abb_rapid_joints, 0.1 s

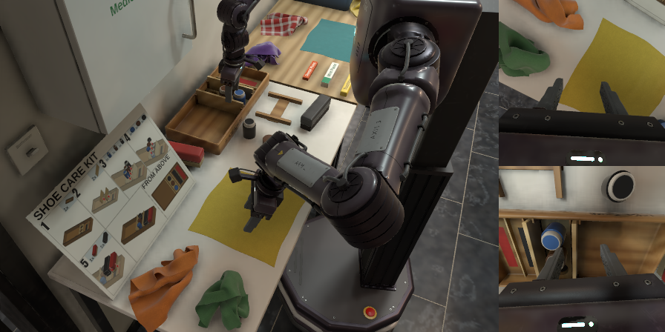R joints 85 47 -116 96 -59 -11 149, 469 -245 870, 7 -2 -100, 19 98 0, 58. L joints 76 75 -115 130 -45 -43 -44, 353 264 894, 34 4 -94, 10 -99 0, 59. Torso joints 821. Base. Camera 280 893 1781, 8 -67 -74, -99 -12 0
T_ROB_R: MoveAbsJ [84.7,47.3,-115.5,96.4,-58.8,-10.6,148.7], vmax, fine, tool0;
T_ROB_R: g_MoveTo 58.0;
T_ROB_L: MoveAbsJ [75.7,74.8,-115.2,130.1,-44.8,-42.9,-44.5], vmax, fine, tool0;
T_ROB_L: g_MoveTo 59.1;
Set_torso [820.7];
Set_base [0.0,0.0,0.0];

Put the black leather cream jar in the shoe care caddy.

T_ROB_R: MoveAbsJ [83.5,46.8,-115.2,102.0,-58.0,-16.0,151.0], vmax, fine, tool0;
T_ROB_R: g_MoveTo 59.5;
Set_base [-0.2,0.0,0.0];
